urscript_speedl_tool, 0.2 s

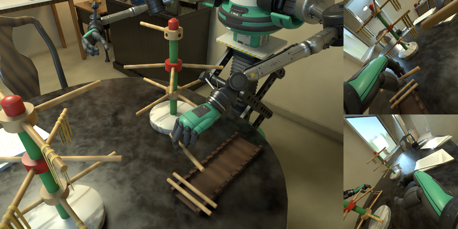R -287 407 957, 69 27 -68, -70 -1 -71, 30, tips 15 24 124, 24 69 126, 6 69 125, -10 40 67, -21 39 59. L 27 494 497, -24 96 -15, 82 28 50, 8, tips 15 -35 124, 24 -58 126, 6 -58 125, -10 -41 57, -21 -40 52. Base. Camera 627, 0 61 79, 100 0 0

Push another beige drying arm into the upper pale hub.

speedl(in_tool([0.000, 0.000, 0.000, 0.00, 0.00, 0.00]), a=5) # right
rq_move(176) # right
set_thumb([0.000, 0.000, 0.000]) # right
set_index([0.000, 0.000, 0.000]) # right
set_middle([0.000, 0.000, 0.000]) # right
set_ring([0.000, 0.000, 0.000]) # right
set_little([0.000, 0.000, 0.000]) # right
speedl(in_tool([0.141, -0.076, -0.131, 0.05, 0.17, 0.64]), a=5) # left
rq_move(255) # left
set_thumb([0.000, 0.000, 0.000]) # left
set_index([0.000, 0.000, 0.000]) # left
set_middle([0.000, 0.000, 0.000]) # left
set_ring([0.000, 0.000, 0.000]) # left
set_little([0.000, 0.000, 0.000]) # left
set_base([0.000, 0.000, 0.00])
